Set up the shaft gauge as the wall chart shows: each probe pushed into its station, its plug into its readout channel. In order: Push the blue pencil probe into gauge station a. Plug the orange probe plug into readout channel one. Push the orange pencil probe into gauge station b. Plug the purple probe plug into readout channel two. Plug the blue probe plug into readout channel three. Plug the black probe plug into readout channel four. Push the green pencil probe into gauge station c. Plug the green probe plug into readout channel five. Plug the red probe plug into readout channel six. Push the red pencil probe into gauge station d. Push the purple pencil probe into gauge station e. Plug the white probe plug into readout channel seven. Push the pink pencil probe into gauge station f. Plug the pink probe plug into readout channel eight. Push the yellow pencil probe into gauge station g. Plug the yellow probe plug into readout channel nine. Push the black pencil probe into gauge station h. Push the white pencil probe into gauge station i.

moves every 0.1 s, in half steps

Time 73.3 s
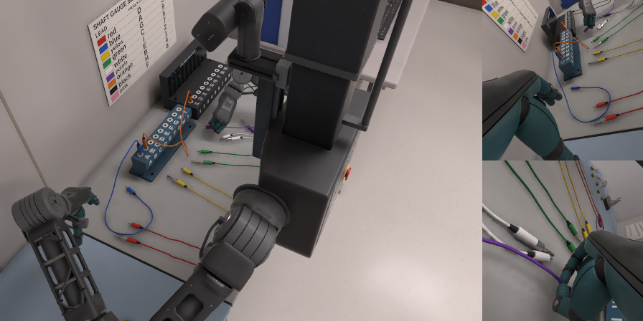C549 R484783532453588508482499402000t518537606i520551608m506545564r490542556e591744526 L412731397500600500491500400096t515512623i521394624m504394625r487393622e454724310

R498528510
R499518502t500501499i500500498m500499502r500500502
Rt500495500i499509500m500499507r500499505
Rt500491500i498514500m500499508r500500507
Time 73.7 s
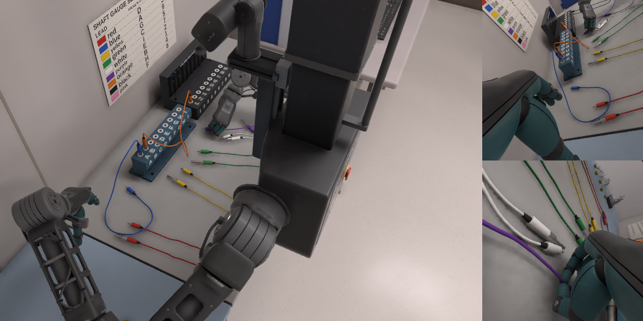C549 R483788533453588508483500402000t518537606i519552608m506544565r490542558e590745526 L412731397500600500491500400096t515512623i521394624m504394625r487393622e454724310

Rt500491501i498513500m500500504r500499506
Ri499507500m500500504r500499505
Rt500498500m500500503
hold
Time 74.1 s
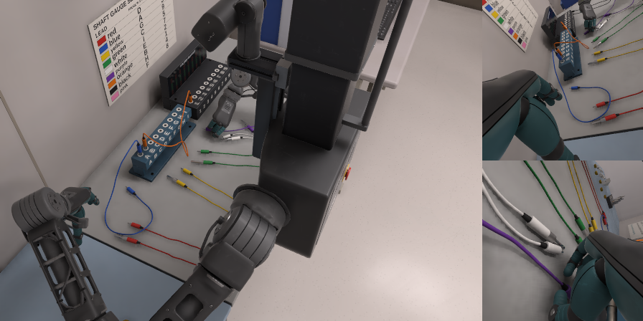C549 R483787533453588508483500402012t517528607i517566608m506543573r490541566e590745526 L412731397500600500491500400096t515512623i521394624m504394625r487393622e454724310

R500496500
R497478501
R495462502501500503500
R492462503504500512500
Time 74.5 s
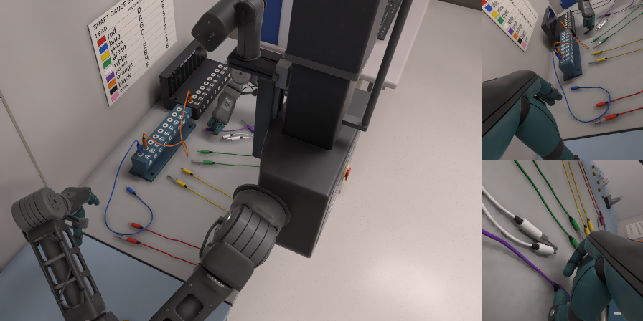C549 R483784533453588508482500402012t518528606i518566608m506543574r490541566e590744527 L412731397500600500491500400096t515512623i521394624m504394625r487393622e454724310

R490474503504500523500
R486480499505500532500
R483484500506500535500
R484486502506500533500
